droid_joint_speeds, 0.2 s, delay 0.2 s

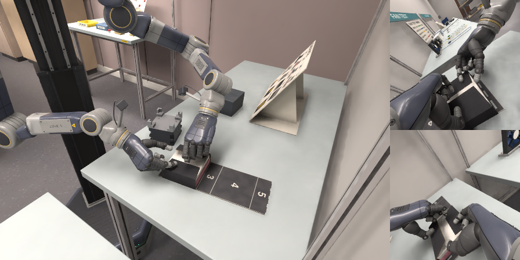R joints -33 9 -14 90 -13 -38 100, 449 174 58, 17 88 -43, 94 -28 -20, 27, tips 15 18 125, 15 75 126, 6 44 74, -10 40 66, -21 39 60. L joints 70 62 -93 87 95 -56 -52, 483 232 49, 5 -9 -99, -51 85 -10, 23, tips 17 -20 106, 17 -73 108, 6 -44 75, -10 -40 66, -21 -39 60. Torso joints 612. Base. Camera 904 -74 527, -65 48 -58, 58 82 3

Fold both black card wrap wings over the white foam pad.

[0.00, 0.00, 0.00, 0.00, 0.00, 0.00, 0.00, 0.68, 0.000, 0.000, 0.000, 0.000, 0.000, 0.000, 0.000, 0.000, 0.000, 0.000, 0.000, 0.000, 0.000, 0.000, 0.000, -0.17, 0.10, -0.07, -0.03, -0.17, -0.02, 0.25, 0.79, 0.000, 0.000, 0.000, 0.000, 0.000, 0.000, 0.000, 0.000, 0.000, 0.000, 0.000, 0.000, 0.000, 0.000, 0.000, 0.000, 0.000, 0.000, 0.00]
